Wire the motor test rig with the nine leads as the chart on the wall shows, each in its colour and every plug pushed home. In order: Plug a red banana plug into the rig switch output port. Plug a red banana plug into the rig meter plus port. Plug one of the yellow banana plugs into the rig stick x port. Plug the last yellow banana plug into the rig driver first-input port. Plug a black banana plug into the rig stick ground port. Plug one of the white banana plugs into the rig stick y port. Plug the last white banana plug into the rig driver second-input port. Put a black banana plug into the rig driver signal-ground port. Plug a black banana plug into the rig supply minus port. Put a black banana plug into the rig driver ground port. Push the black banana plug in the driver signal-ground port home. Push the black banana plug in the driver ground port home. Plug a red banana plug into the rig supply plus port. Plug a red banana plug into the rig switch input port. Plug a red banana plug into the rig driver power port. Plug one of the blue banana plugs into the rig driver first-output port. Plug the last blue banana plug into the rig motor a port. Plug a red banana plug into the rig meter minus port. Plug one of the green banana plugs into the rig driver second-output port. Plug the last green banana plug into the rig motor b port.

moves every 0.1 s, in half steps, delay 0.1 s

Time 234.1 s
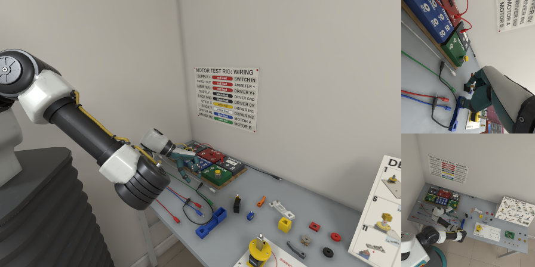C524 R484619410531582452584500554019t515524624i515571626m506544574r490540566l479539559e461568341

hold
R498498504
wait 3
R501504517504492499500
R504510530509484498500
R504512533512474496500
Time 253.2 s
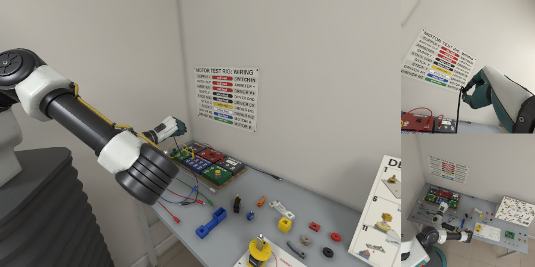C524 R475575435559554560555419519001t515534624i516555625m507545563r490543557l478542552e468556331

R466480560501502540500m500499503r500499502l501499502
R468492562499500540500t501505499i501496498m500499503
R468498562497500541500t501506499
R466504563497498541500t501505499
R465506564497498541500t501506499i500495499
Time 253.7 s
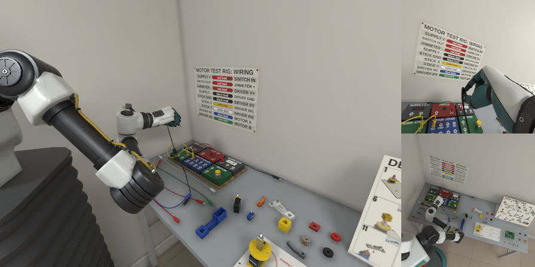C524 R466573451536573558582445518001t515534624i517555625m507544566r490542559l479541553e453576346

R466508566494500541500t501507498
R466506566494500541500t501508498i501493498m500500499r500500499l500500499
R466508569491500540500t500508498i501493498m500501498r500501498l500501498
R467508568489500540500t500504499
R467508570487502538500t500500501i500500501m500499509r500498508l501498507
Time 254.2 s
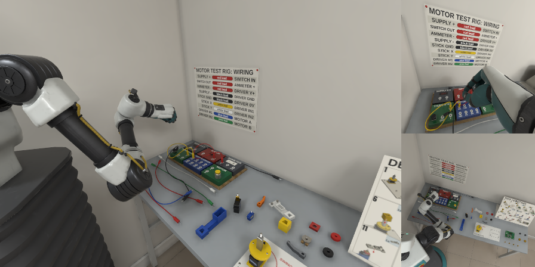C524 R458576466512583555594473520000t515539623i517551624m507545565r490543558l478541552e443583363

R466508569488500536500t500501501i500499501
R463508566491498530500i500499501
R470506549495498522500t500504500l500500502
Rt500501499i501498499
R495498504t500505498i501495498m500500499r500500499l500500499
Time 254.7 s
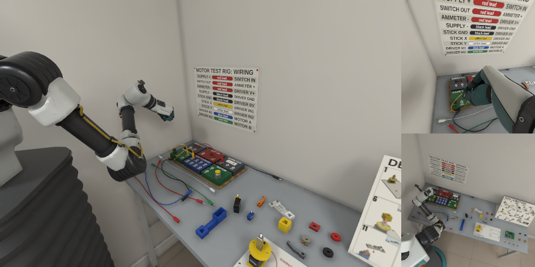C524 R450579481489587548598500522000t515539625i517551625m507543574r490540566l479539559e433583384

Rt500506499i500496499m500500497r500500497l500500498
Rt500507499
Rt500506499i500499500m500500497l500501498
Ri500499500m499500500l500501500
Rt501505498i501498499m500500501
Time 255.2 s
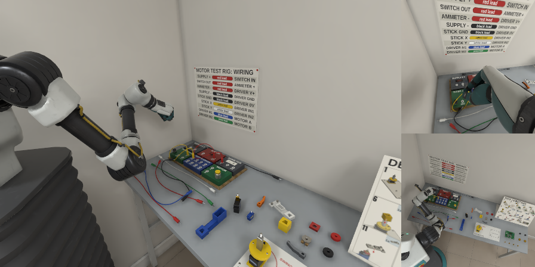C524 R450579481489587548598500522000t515539625i517550625m507543571r490540563l478539557e433582385

Rt501506498i501496499m500501500l501500500
Rt500505498i500497499m500500499r500501499l501500499
Rt500504499i500499500r500501500
Rt500506498i500497499
Ri501497499m500500499r500500499
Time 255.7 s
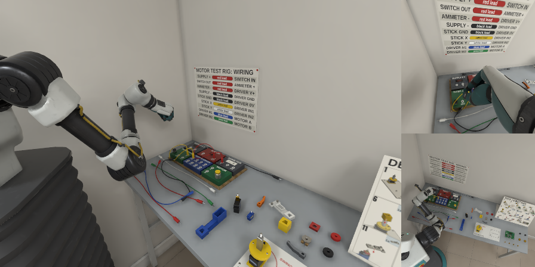C524 R450579481489587548598500522000t515539625i517551625m506543571r490541563l479540557e433582385

Rl500500499
Rm500500498r500500498
Rl500500499
R499500493499500498500t501503499i501497499
R507512474495502497500t500497500i499504501m500500502r500500501l500500501
R515524452488500492500t500487500i498514501m500500504r500499503l500499502
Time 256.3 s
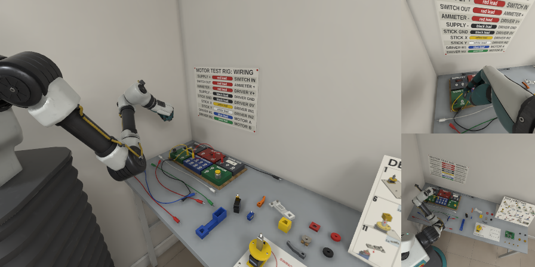C524 R451579480490587548598500522000t515540624i518552626m506543568r490541561l479540555e433583385

R521534434479496486500t500483500i498518500m500500505r500498503l500499503
R522538428469492481500m500500504r500499503
R522538428465488479500t500493500i499508499l500500502
R522538431465488479500
R523538433465486479500r500501501
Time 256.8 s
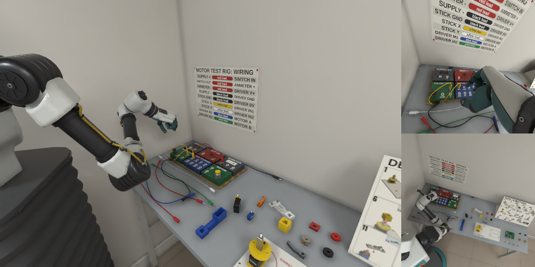C524 R456589464500596528596492528018t515523624i515570626m506543574r490539565l478539559e439583374

R523540433465488482500
R523540433465486482500
R522542431463486483500t500501500
R522542431463486483500
R522542431463486483500
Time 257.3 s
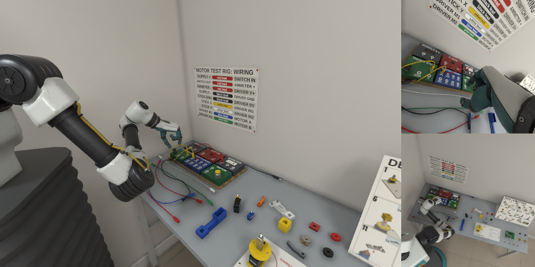C524 R463600446513599499590488542019t515523624i515570626m506543574r490540566l478539559e445582362

R523542430463486483500
R523542433463486486500
R523544433463486486500
R523546430463486486500
R524546427463486489500
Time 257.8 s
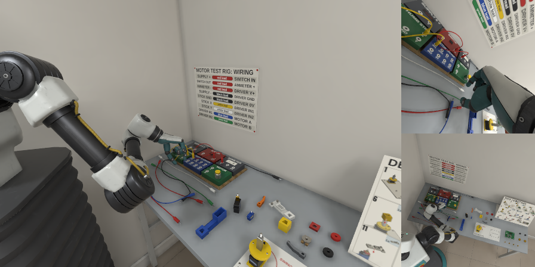C524 R470610428527592472583493555018t515524624i515570626m506543574r490540566l478539559e448580350

R522544428467490491500
R522538438475494492500
R515530452485498494500
R507514474
R501504492
